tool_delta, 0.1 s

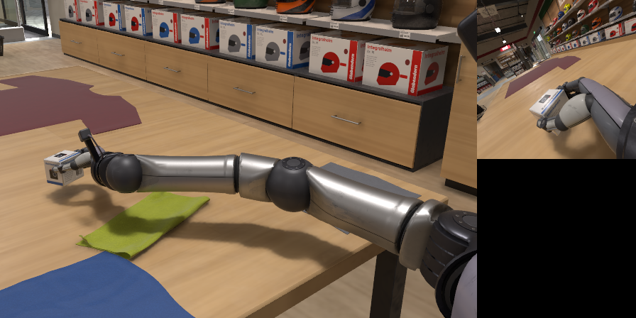R -346 403 970, -94 26 19, 20 0 98, 58, tips 13 6 105, 17 78 107, 3 75 106, -11 75 102. Camera 473, 0 38 93, 100 0 0

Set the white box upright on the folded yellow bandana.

R503493480500500500486t500515499i500496501m501488499r500498500
